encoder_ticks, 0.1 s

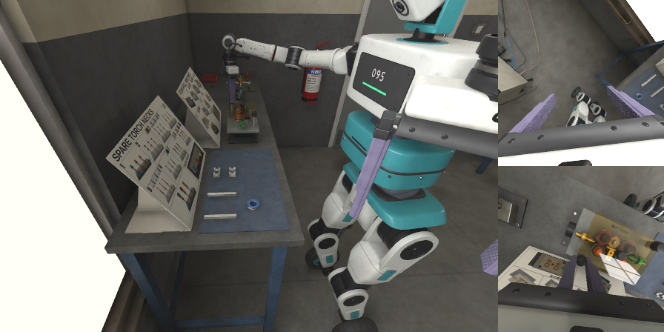R joints 69 65 -50 58 -109 102 157, 474 -598 146, 0 0 -100, -18 98 0, 22. L joints 155 79 -121 118 -64 114 -89, 306 378 323, 0 0 -100, 76 -65 0, 128. Torso joints 389. Base. Camera 532 523 542, -11 -80 -59, -99 13 1
2829,2788,1478,2704,813,3207,3836,22,3814,2950,670,3392,1323,3343,1030,128,389,0,0,2048

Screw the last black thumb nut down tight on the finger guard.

2829,2788,1478,2704,813,3207,3836,37,3814,2950,670,3392,1323,3343,1030,128,389,0,0,2048
